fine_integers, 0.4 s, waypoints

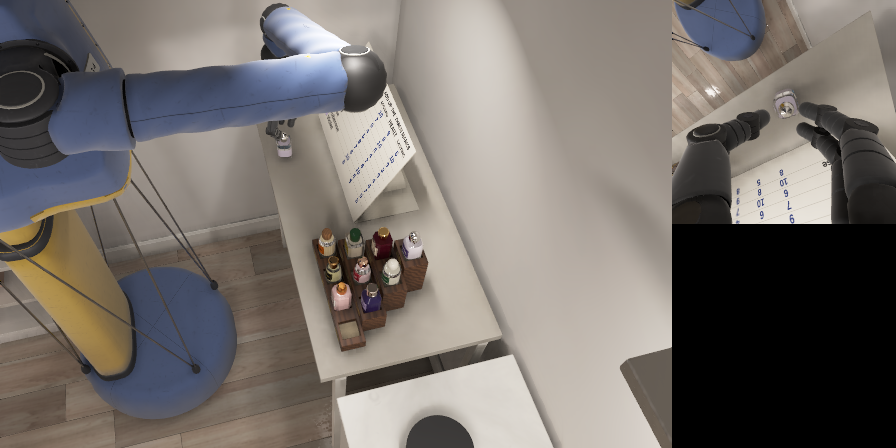R 546 158 123, -1 0 -100, 56 83 0, 36, tips 0 -30 176, 15 29 178, -15 29 178. Base. Camera 383 -1058 1456, 14 54 -83, 97 -25 1
54590,15808,12287,-9227,-29951,25,3606,0,-3001,17625,1517,2854,17780,-1517,2856,17797,0,0,0

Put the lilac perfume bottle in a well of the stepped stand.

54563,15846,8478,-9228,-30006,-26,3658,0,-3015,17646,1517,2887,17789,-1517,2889,17806,-2,4,0
